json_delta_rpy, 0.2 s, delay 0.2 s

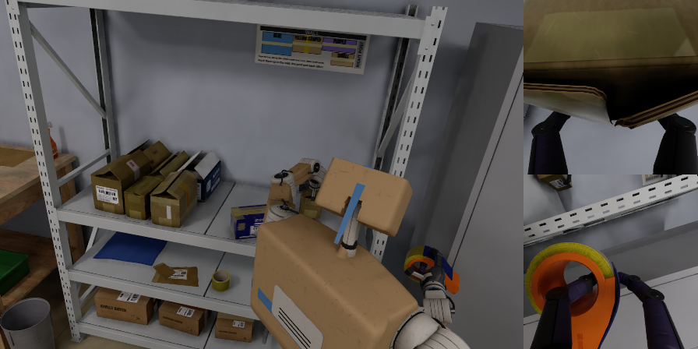R 446 17 246, 75 66 7, 16 -29 94, 20, tips 0 -23 145, 0 14 147. L 553 710 122, 46 54 -70, -76 65 0, 97, tips 0 60 146, 0 -54 147. Base. Camera -600 -496 976, 52 74 -43, 84 -54 7

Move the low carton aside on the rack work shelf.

{"right": {"position": {"x": -0.4, "y": -0.5, "z": 0.2}, "grip": 0.04}, "left": {"position": {"x": -7.0, "y": -49.7, "z": 1.5}, "rotation": {"roll": -0.1, "pitch": 0.1, "yaw": -1.2}, "grip": 0.65}}
